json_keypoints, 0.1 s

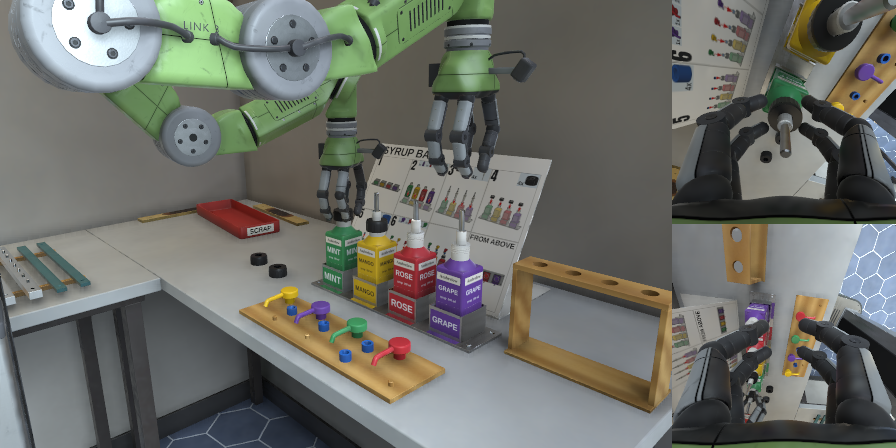R 497 -179 1100, 0 0 -100, -96 -29 0, 32, tips 18 -24 146, 18 24 146, -18 24 146, -18 -24 147. L 526 169 961, -1 0 -100, -86 -51 1, 37, tips 19 26 146, 18 -26 146, -18 -26 146, -18 27 147. Base. Camera -41 -700 1220, 51 82 -27, 84 -54 -3
{"right": {"points": [496.8, -179.0, 1219.9, 521.6, -171.3, 1099.9, 472.1, -186.5, 1099.9], "thumb": [18.1, -23.7, 146.3], "index": [18.4, 24.1, 146.1], "middle": [-18.4, 23.6, 146.1], "ring": [-18.4, -23.6, 146.9]}, "left": {"points": [526.4, 168.8, 1081.2, 501.3, 154.0, 961.4, 550.0, 183.1, 961.0], "thumb": [18.8, 26.3, 146.3], "index": [18.4, -26.4, 146.3], "middle": [-18.4, -26.3, 146.1], "ring": [-18.4, 26.5, 146.5]}, "base": [0.0, 0.0, 0.000]}

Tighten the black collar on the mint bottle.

{"right": {"points": [496.9, -179.2, 1219.9, 521.7, -171.4, 1099.9, 471.9, -186.7, 1099.9], "thumb": [18.1, -23.6, 146.3], "index": [18.4, 24.7, 146.1], "middle": [-18.4, 23.4, 146.0], "ring": [-18.4, -23.5, 146.7]}, "left": {"points": [526.4, 168.0, 1081.4, 503.2, 155.0, 961.6, 547.8, 180.5, 961.2], "thumb": [18.8, 21.3, 146.3], "index": [18.4, -21.4, 146.3], "middle": [-18.4, -21.3, 146.1], "ring": [-18.4, 21.5, 146.5]}, "base": [0.2, 0.1, 0.000]}
